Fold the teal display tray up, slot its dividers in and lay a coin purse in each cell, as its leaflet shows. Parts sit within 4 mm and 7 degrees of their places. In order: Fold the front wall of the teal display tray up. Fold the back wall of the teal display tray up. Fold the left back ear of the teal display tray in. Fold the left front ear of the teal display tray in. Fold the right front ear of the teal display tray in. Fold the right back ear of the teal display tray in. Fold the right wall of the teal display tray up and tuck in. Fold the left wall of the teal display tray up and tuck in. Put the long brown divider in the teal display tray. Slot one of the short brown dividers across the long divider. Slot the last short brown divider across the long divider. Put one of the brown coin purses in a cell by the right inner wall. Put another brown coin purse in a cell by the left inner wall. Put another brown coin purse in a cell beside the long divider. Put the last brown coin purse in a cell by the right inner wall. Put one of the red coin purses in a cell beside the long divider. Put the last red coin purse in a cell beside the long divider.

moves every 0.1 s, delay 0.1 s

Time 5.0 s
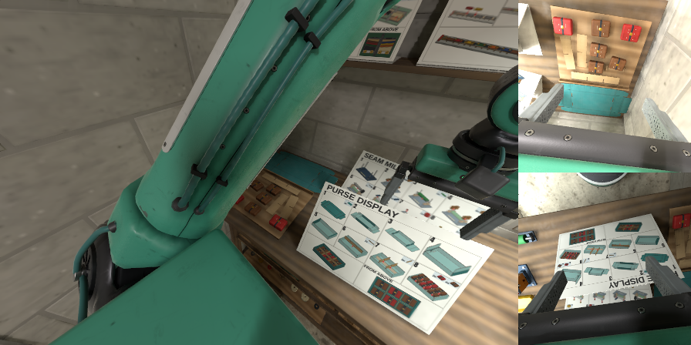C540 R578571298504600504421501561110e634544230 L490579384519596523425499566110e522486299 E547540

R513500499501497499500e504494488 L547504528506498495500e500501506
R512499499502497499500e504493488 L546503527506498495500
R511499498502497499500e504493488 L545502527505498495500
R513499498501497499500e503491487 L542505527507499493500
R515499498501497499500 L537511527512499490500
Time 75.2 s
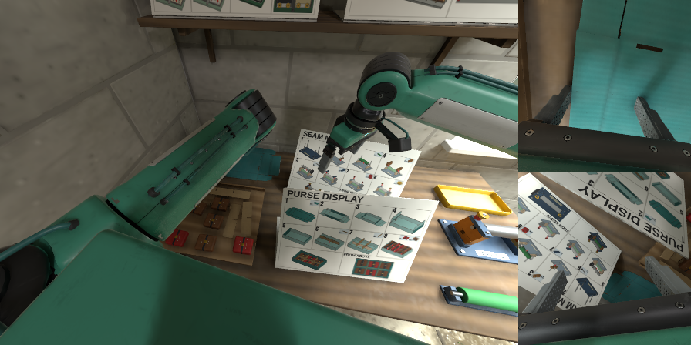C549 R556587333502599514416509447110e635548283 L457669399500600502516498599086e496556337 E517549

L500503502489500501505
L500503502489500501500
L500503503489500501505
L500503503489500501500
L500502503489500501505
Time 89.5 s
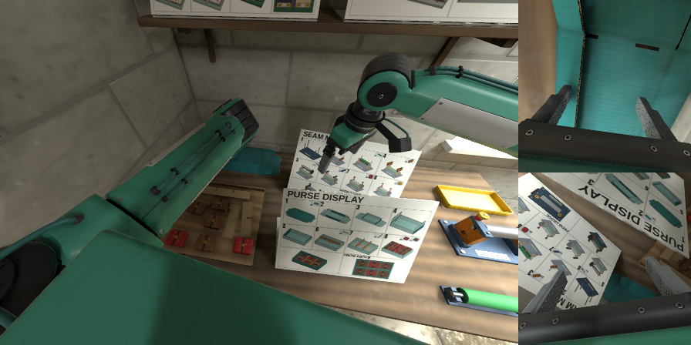C549 R555587333502599514416509447110e635548282 L460664417500600498516502599090e486563341 E517549

hold
hold
hold
hold
hold
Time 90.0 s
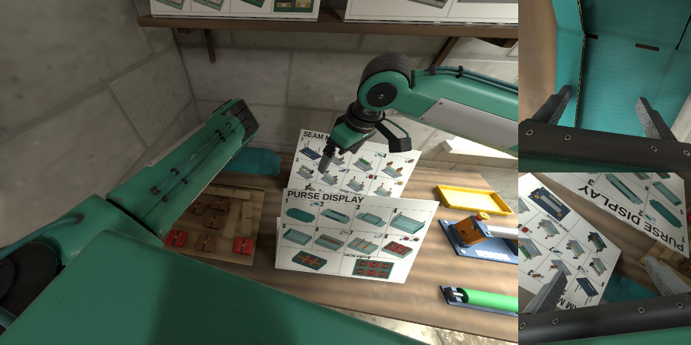C549 R555587333502599514416509447110e635548282 L460664417500600498516502599090e486563341 E517549

hold
hold
hold
hold
hold
hold
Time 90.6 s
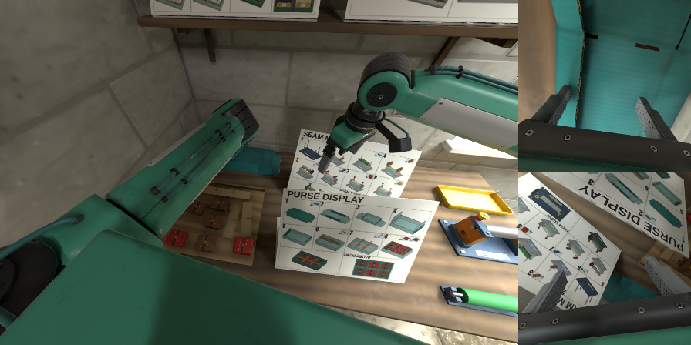C549 R555587333502599514416509447110e635548282 L460664417500600498516502599090e486563341 E517549

hold
hold
hold
hold
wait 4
L499499496
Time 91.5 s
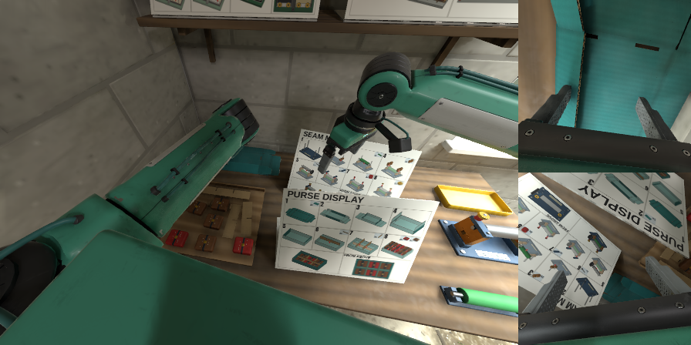C549 R555587333502599514416509447110e635548282 L460664417500600498516502599090e486563341 E517549

L498493491
L498489486
L497489481
L496492477
L496497475
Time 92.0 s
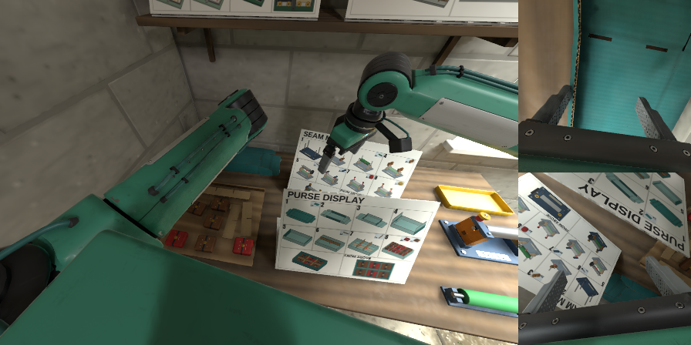C550 R555587332502599514416509447110e635548281 L459661411500600500516500599089e491557338 E517549

L497501477
L497502482e503494498
L498502490
hold
hold
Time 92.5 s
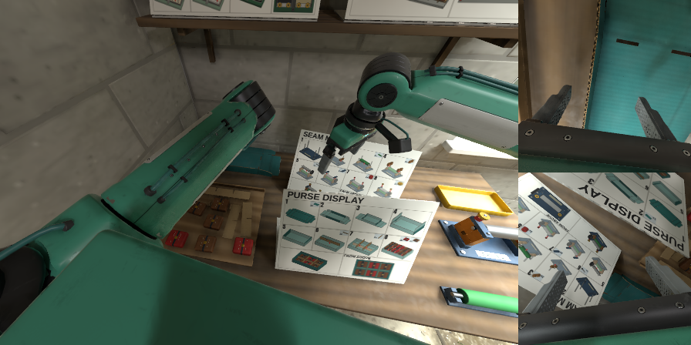C550 R555587332502599514416509447110e635548282 L458661402500600500516500599089e495552336 E517549

hold
L501497509
L503496520
L503497523
L502499521
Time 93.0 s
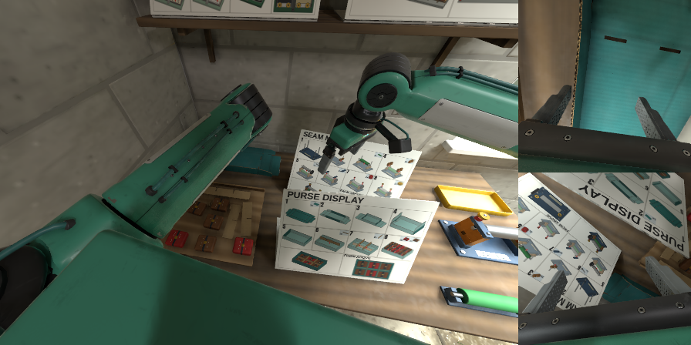C550 R555587332502599514416509447110e635548282 L459661408500600500516500599090e493553337 E517549

L502502518
L502505515
L502508512
L501509510
L501511507
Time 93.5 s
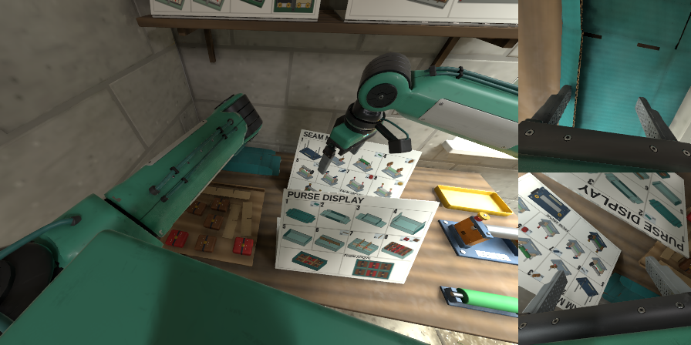C550 R555587332502599514416509447110e635548282 L460663416500600499516501599090e488560340 E517549

L501511506
L500510505
hold
L500509504
hold
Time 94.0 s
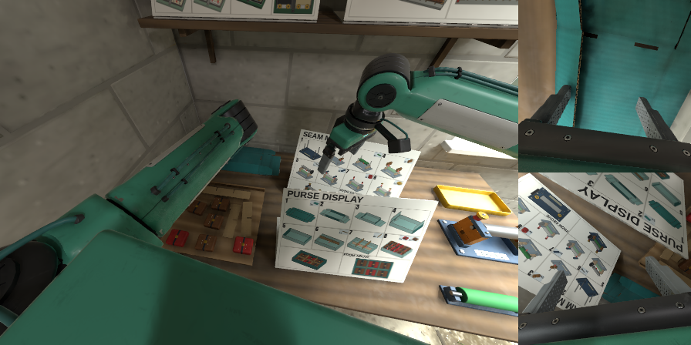C549 R556587333502599514416509447110e635548283 L460664418500600497516503599091e485564342 E517549

hold
hold
hold
hold
hold
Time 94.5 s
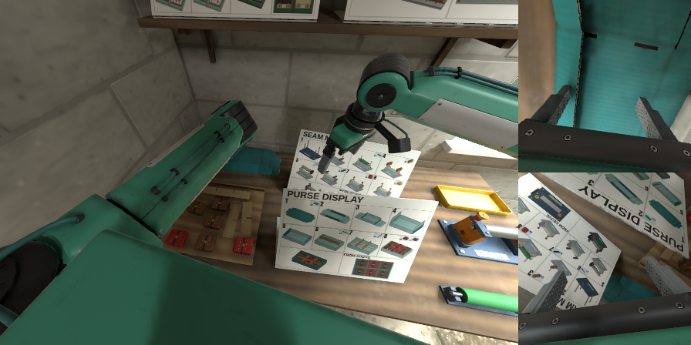C549 R556587333502599514416509447110e635548283 L460665418500600497516503599091e485565342 E517549

hold
hold
hold
hold
hold
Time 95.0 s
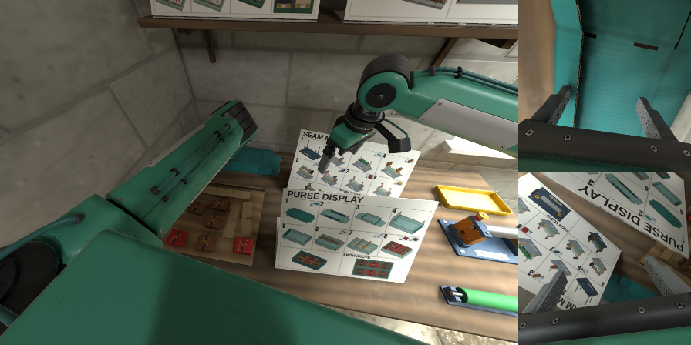C549 R556587333502599514416509447110e635548283 L460665418500600497516503599091e485565342 E517549

hold
hold
hold
hold
hold
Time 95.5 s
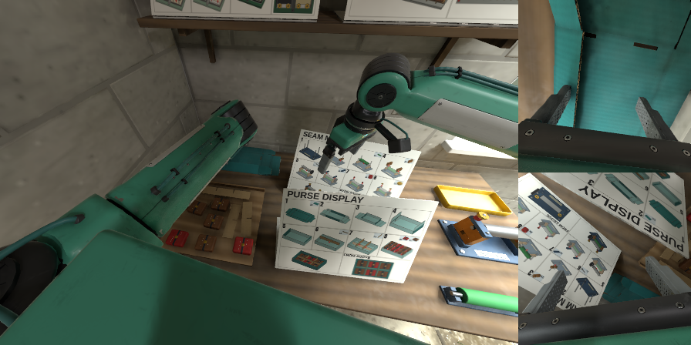C549 R556587333502599514416509447110e635548283 L460665418500600497516503599091e485564342 E517549

hold
hold
hold
hold
hold
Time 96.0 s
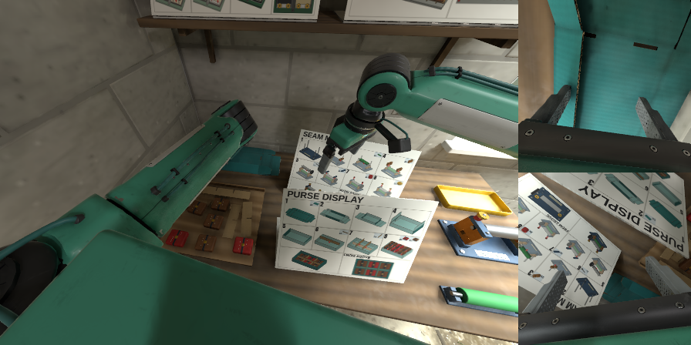C549 R556587333502599514416509447110e635548283 L460665418500600497516503599091e485564342 E517549

hold
hold
hold
hold
hold
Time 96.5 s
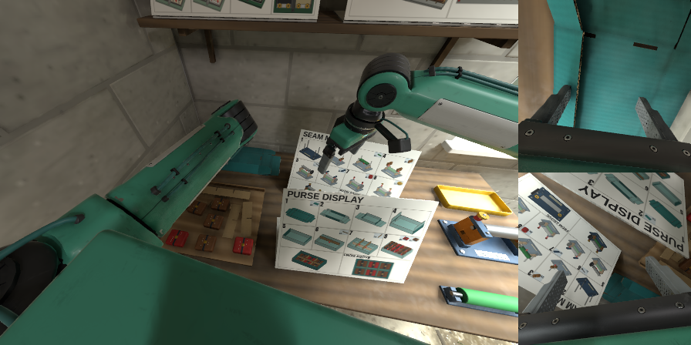C549 R556587333502599514416509447110e635548283 L460665418500600497516503599091e485564342 E517549

hold
hold
hold
hold
hold
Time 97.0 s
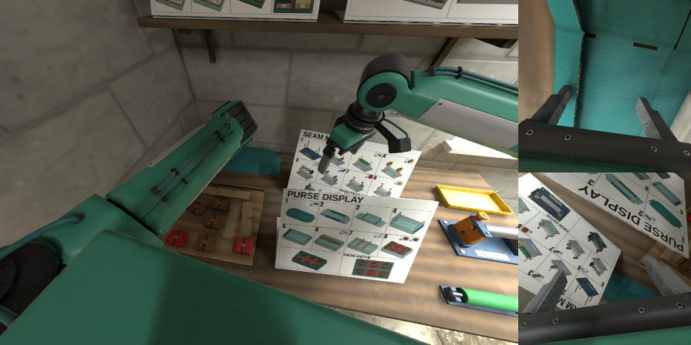C549 R556587333502599514416509447110e635548283 L460665418500600498516502599091e485564342 E517549

L499498496
L498491490
L498489483
L497490478
L496493475
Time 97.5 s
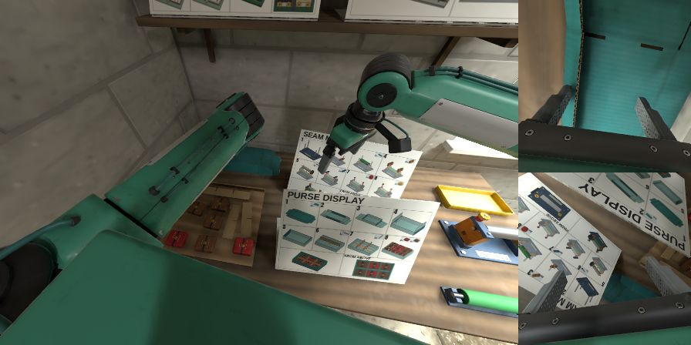C550 R555587332502599513416509447110e635548281 L460662413500600499516501599089e489559339 E517549

L495496475
L497499484
hold
hold
hold
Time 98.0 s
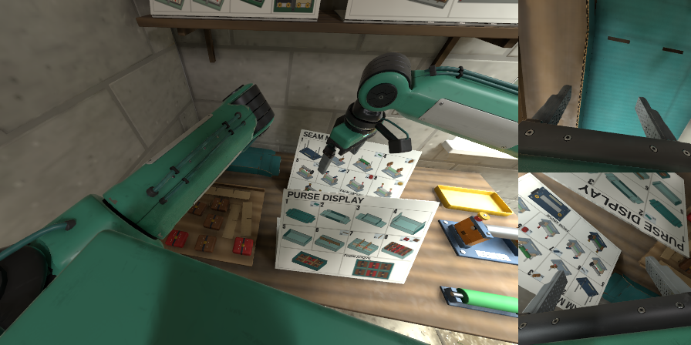C550 R555587332502599514416509447110e635548282 L459661406500600500516500599089e494553336 E517549

L498503491500500500460
L497507483500500500460
L497508480500500500465e502499499
L497507483
L498505489
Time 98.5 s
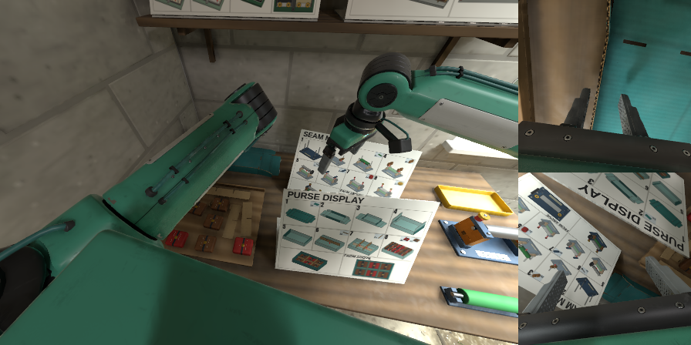C550 R555587332502599514416509447110e635548282 L458663400500600500516500599040e496552335 E517549

hold
hold
L499499499
L499499499500500500495
hold
L499499499500500500495
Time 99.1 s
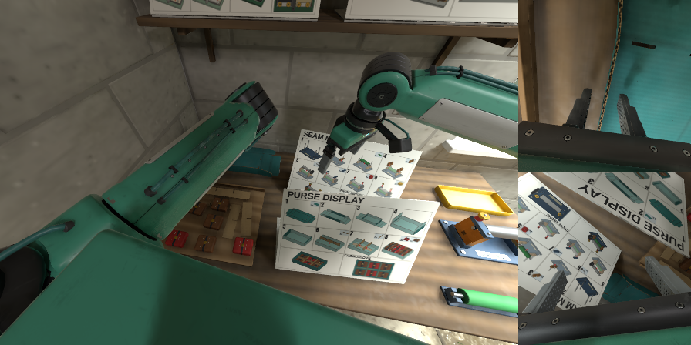C550 R555587332502599514416509447110e635548282 L458664398500600500516500599035e496552335 E517549

hold
L500499499500500500495
hold
L500499499500500500495
hold
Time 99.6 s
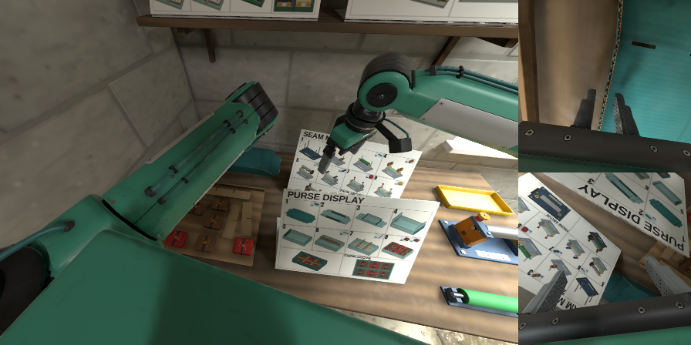C550 R555587332502599514416509447110e635548282 L458664398500600500516500599025e496552335 E517549

L499499499500500500495
hold
L499499499500500500495
hold
L500499499500500500497
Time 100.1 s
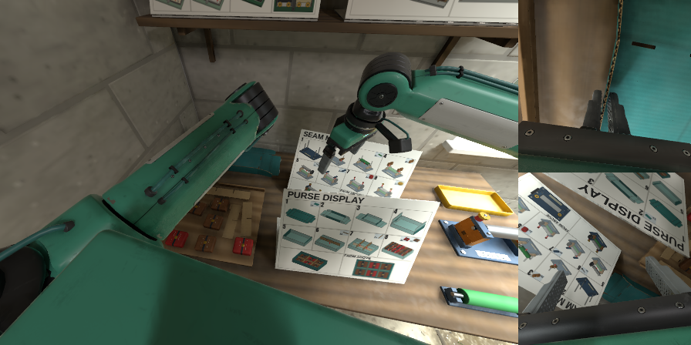C550 R555587332502599514416509447110e635548282 L457664398500600500516500599010e496552335 E517549

hold
L500499499501500500497
hold
L499499499
hold
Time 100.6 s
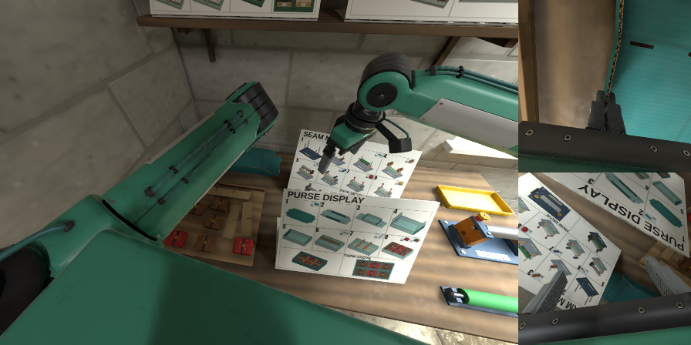C550 R555587332502599514416509447110e635548282 L458664398500600500516500599002e497552334 E517549

hold
L500499496500500500505
L500499493
L501499491
L501499490
L499499485
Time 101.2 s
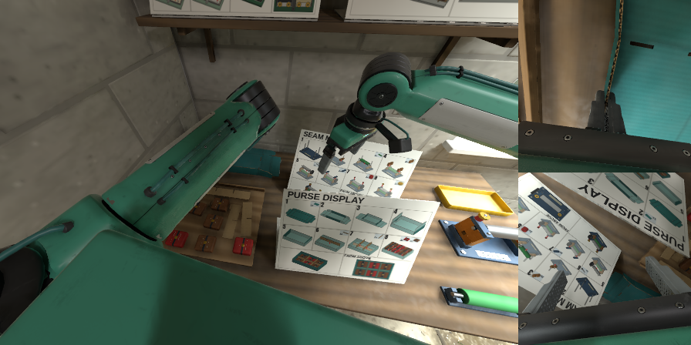C550 R555587332502599514416509447110e635548282 L458664396500600501516499599002e497551334 E517549

L497499480
L496499477
L497499476
L497500476
L497500477
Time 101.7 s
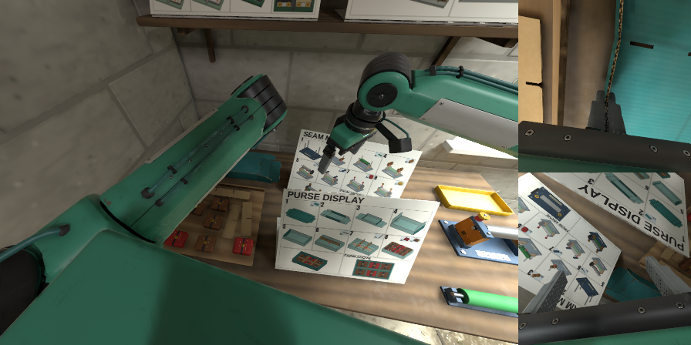C550 R555587332502599514416509447110e635548282 L457664386500600501516499599002e501547331 E517549

L497499480
L497499485e499495500
L498499491
hold
hold
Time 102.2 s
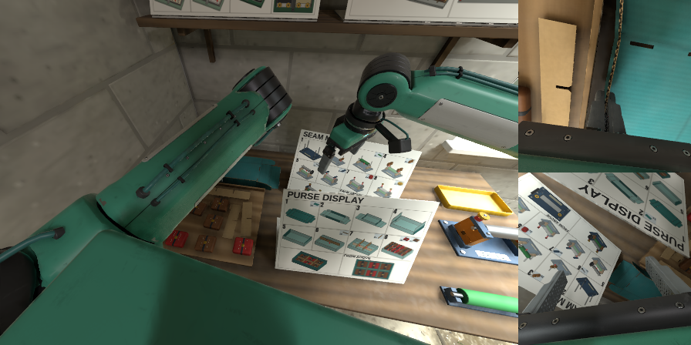C550 R555587332502599514416509447110e635548282 L456664378500600501516499599002e502544330 E517549

hold
L499499499500500500514
L499499499500500500510
hold
hold
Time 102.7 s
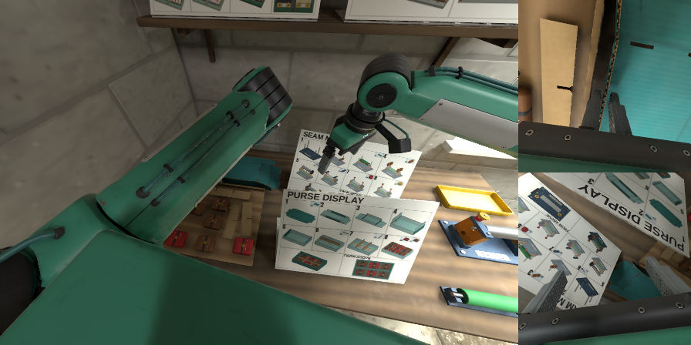C550 R555587332502599514416509447110e635548282 L456664378500600500516500599012e502544330 E517549

hold
hold
L498480500
L498463501
L498469501
L499488499
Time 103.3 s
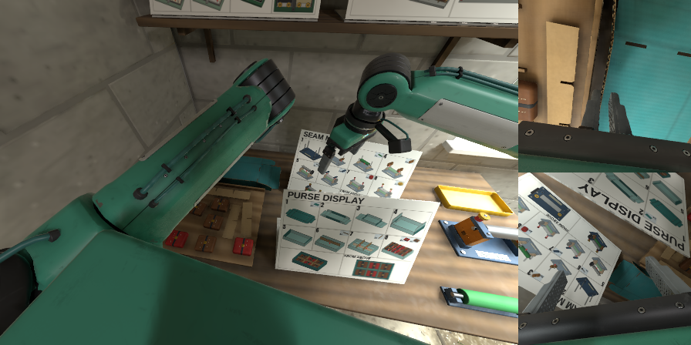C550 R555587332502599514416509447110e635548281 L455657378500600501516499599012e503539327 E517549

hold
hold
hold
hold
L503497517500500499540
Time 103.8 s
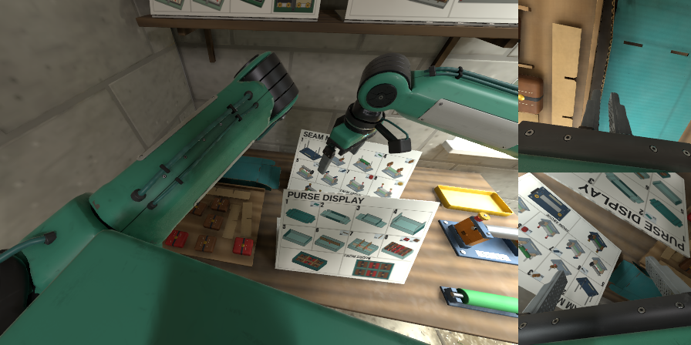C550 R555587332502599514416509447110e635548282 L455654378500600500516500599012e504537327 E517549

L507496535500500499540
L509495544500500500540
L509496544500500500540
L509500541500500500540
L510505537500500500531
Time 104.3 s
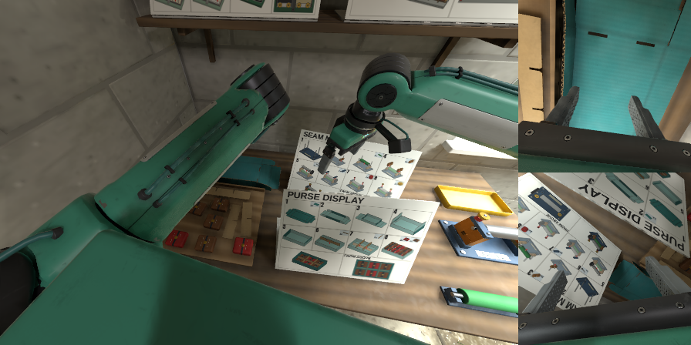C550 R555587332502599514416509447110e635548282 L459653395500600500516500599079e500543331 E517549

L510508535499500500500
L509510534
L506520526
L503527515
L501520506
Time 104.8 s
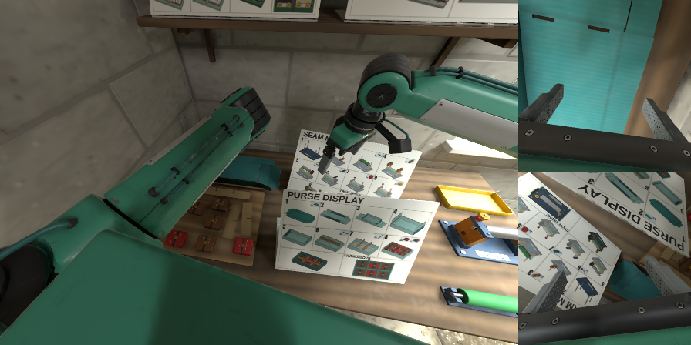C550 R555587332502599514416509447110e635548281 L464658413500600498516502599110e492557337 E517549

hold
hold
hold
hold
hold
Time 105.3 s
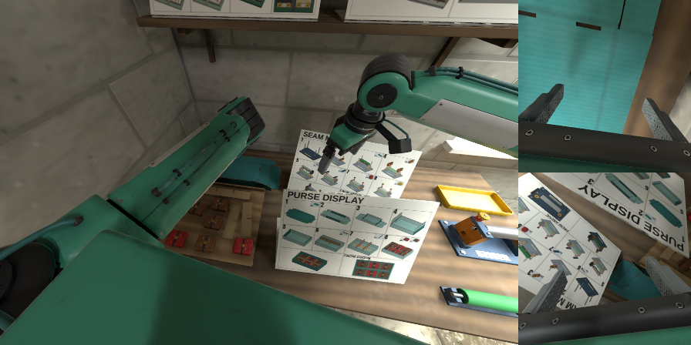C550 R555587332502599514416509447110e635548282 L464663415500600498516502599110e490561339 E517549

L499504498
L498508497
L499511496499500500500
L499510496e493508503
L499507497
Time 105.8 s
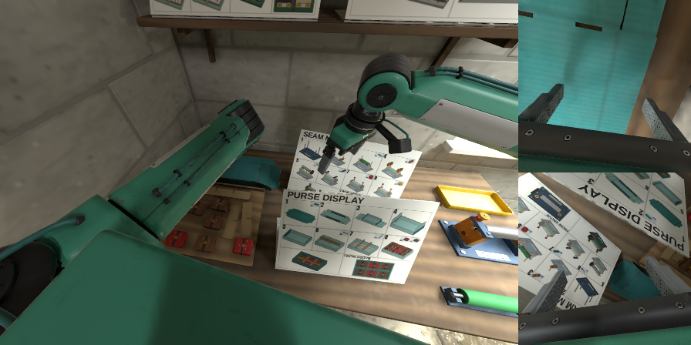C550 R555587332502599514416509447110e635548282 L464667415500600498516502599110e489563339 E517549

L500504499
L500503499
L499503498
L498501495
L498501492
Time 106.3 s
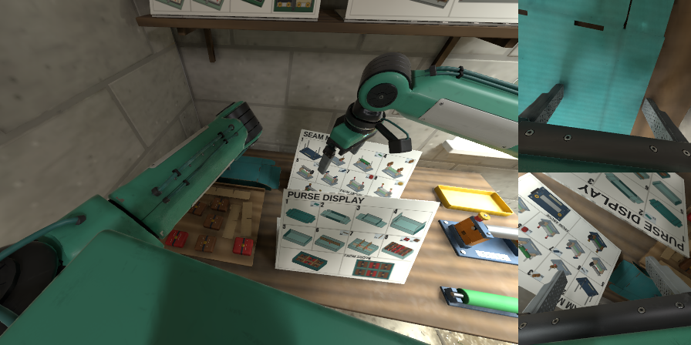C550 R555587332502599514416509447110e635548282 L464670414500600498516502599110e488565339 E517549

L498501490
L498501489
L498501490
L498501493
L498501494
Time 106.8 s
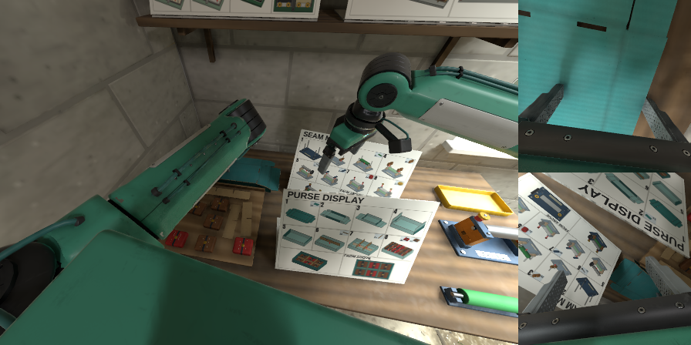C550 R555587332502599514416509447110e635548282 L463670410500600498516502599110e490562338 E517549

L499501495
L499501496
hold
hold
L499502498
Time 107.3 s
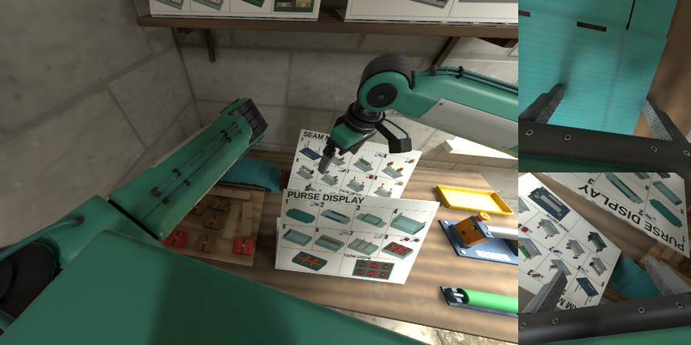C550 R555587332502599514416509447110e635548282 L463670409500600498516502599110e491562338 E517549

L499504498
L499506498
L499507498501500500500
L499508498
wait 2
L499508498501500500495
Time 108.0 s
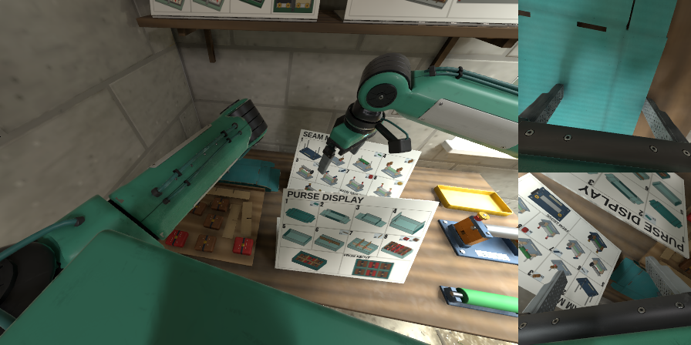C549 R555587332502599514416509447110e635548282 L463670410499600498516502599110e491562339 E517549

hold
hold
hold
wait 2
L499508497501500499495
hold
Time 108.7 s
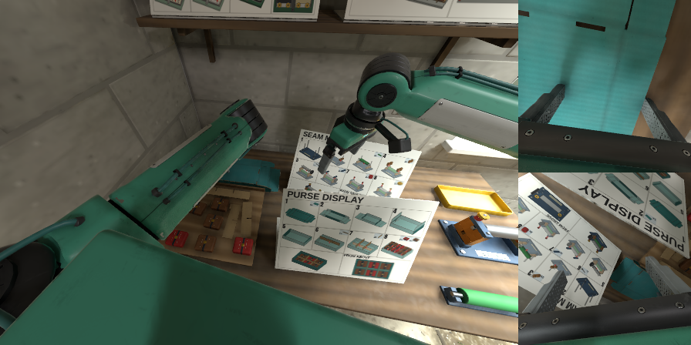C549 R555587332502599514416509447110e635548282 L463670410499600498516502599106e491562339 E517549

hold
hold
L499508497501500500495
hold
L499508497501500500495
hold
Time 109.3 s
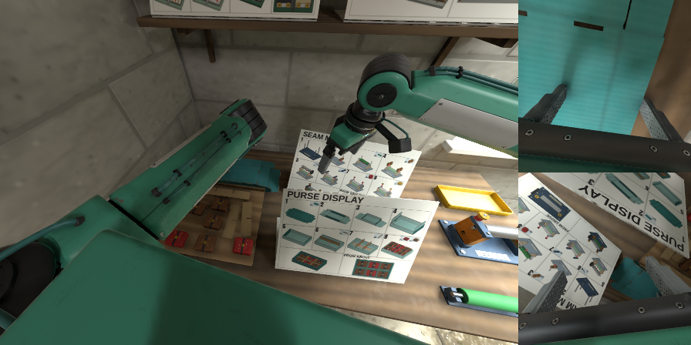C550 R555587332502599514416509447110e635548282 L463670410500600498516502599102e491562339 E517549

hold
L499508496501500499495
hold
hold
L499508496501500500505
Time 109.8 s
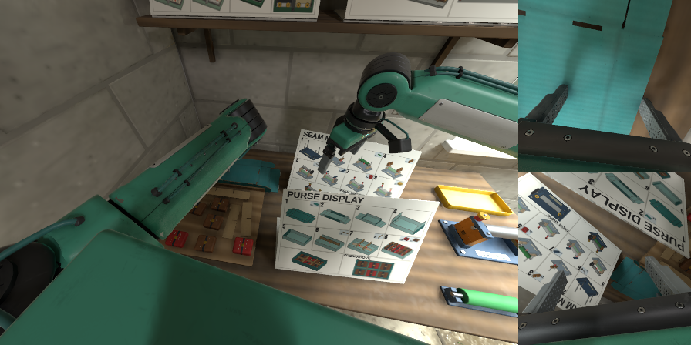C550 R555587332502599514416509447110e635548282 L463670410500600498516502599099e491562338 E517549

hold
L498508496501500500505
hold
L498508495501500499505
hold
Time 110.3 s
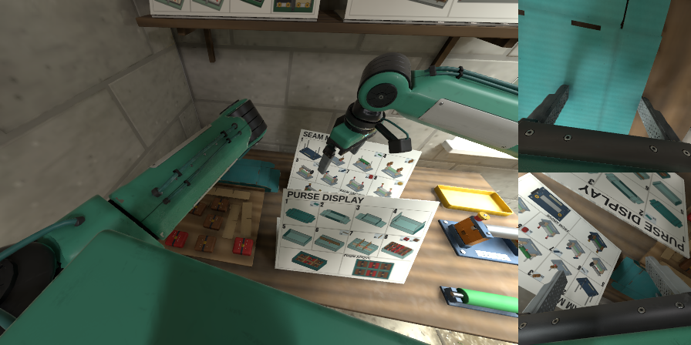C550 R555587332502599514416509447110e635548282 L463670410500600498516502599096e490563338 E517549

hold
hold
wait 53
L499506495504500499500
L498505495507500499500
L499504495508500499500
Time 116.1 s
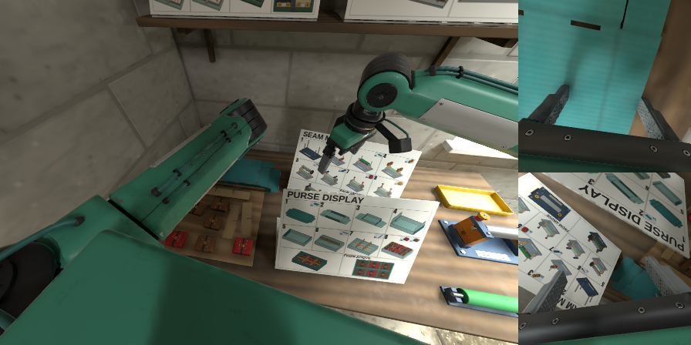C550 R555587332502599514416509447110e635548282 L463669410500600499516501599095e491562338 E517549

L499504495508500499500
L499504495509500498505
L499503494510500498500
L498502494511500498500
L498502494511500498505
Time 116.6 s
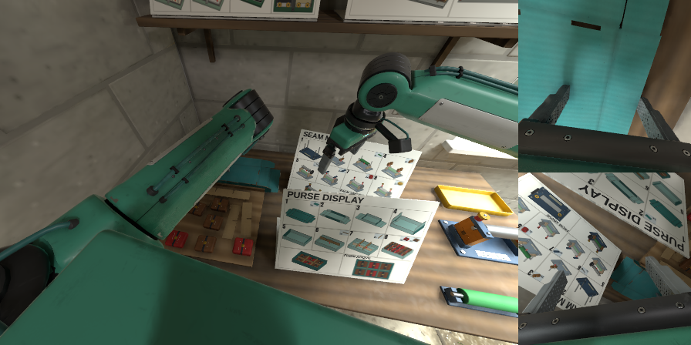C550 R555587332502599514416509447110e635548282 L463668410502599513516487598093e494555336 E517549

L499502494511500498505
L499502496510500498505
L499503496510500498505
L499502497509500498505
L499503498506500499505
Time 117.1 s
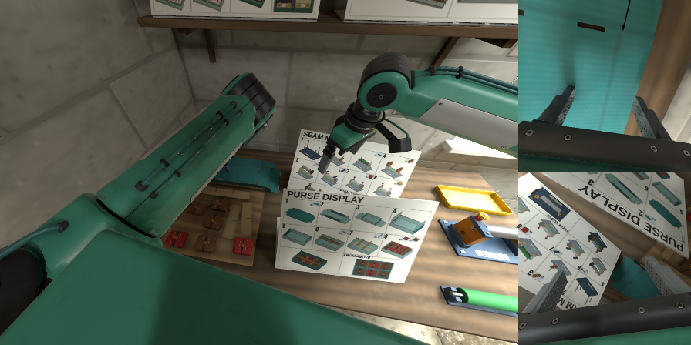C549 R555587332502599514416509447110e635548282 L463666408505595530516469594080e495547336 E517549

L499504499504500499505
L499504500502500500505
L499504501501500500505
L499504501501500500505
L500503501502500500505
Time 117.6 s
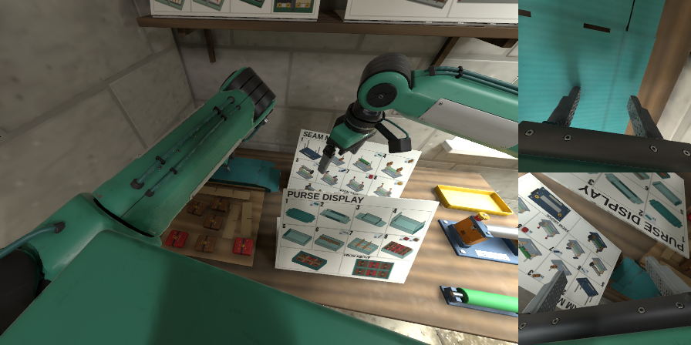C549 R555587332502599514416509447110e635548282 L463666407506594534515465593066e494546335 E517549

L500503502502500500505
L500503502501500499505
L500502502501500499514
L500498502497500500514
L501493501490500501500
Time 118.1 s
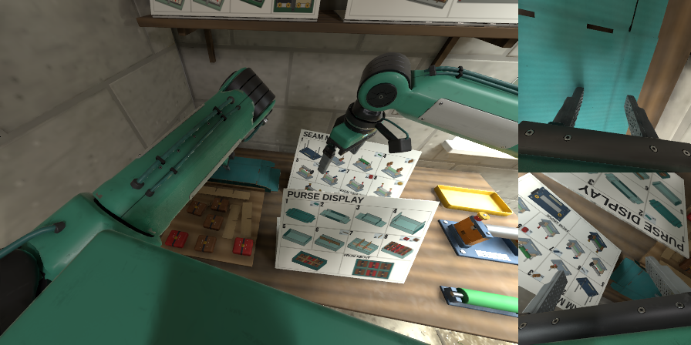C550 R555587332502599514416509447110e635548282 L463666408506594535515465592067e494546335 E517549

L500491501490500502500
L499492501
hold
hold
L499499499
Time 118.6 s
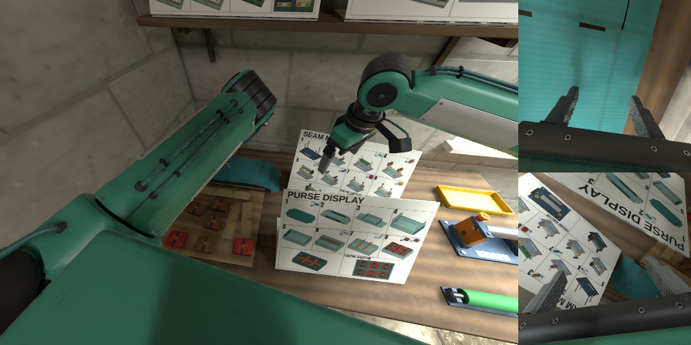C550 R555587332502599514416509447110e635548282 L463663408504597524516476596070e495547335 E517549

hold
hold
hold
L500501502495500500540
L501504505490500501500
L501506506488500502500
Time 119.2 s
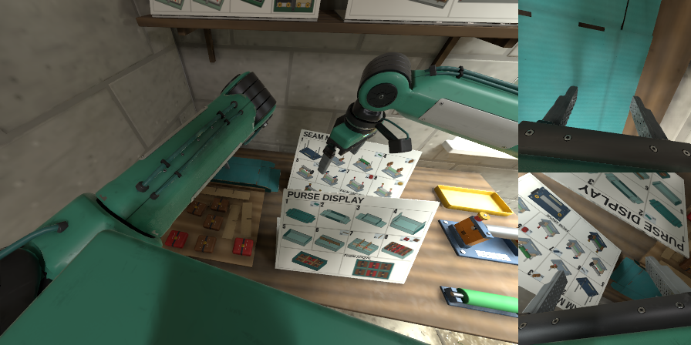C550 R555587332502599514416509447110e635548282 L463664409504598519516480597084e495548335 E517549

L500505506488500502500
L500504506488500502500
L500504505489500502500
L500504502493500501500
L499505500
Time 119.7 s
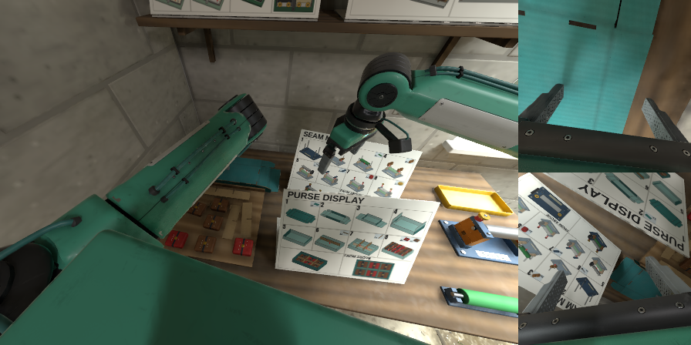C550 R555587332502599514416509447110e635548281 L464667412500600498516502599110e491560338 E517549

L499504499500500500500
L500505499
L500505499
L500504498
L499502495
